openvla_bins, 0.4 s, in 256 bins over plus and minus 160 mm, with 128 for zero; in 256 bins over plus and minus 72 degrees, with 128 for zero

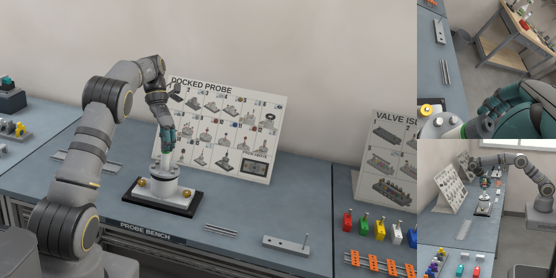R -121 13 1095, -9 87 48, 41 47 -78, 33, tips 13 17 104, 20 63 106, 5 62 106. Base. Camera 1592, 9 -87 -48

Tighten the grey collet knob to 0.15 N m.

128 128 128 133 81 102 105 128 128 128 128 128 128 128 128 128 128 128 128
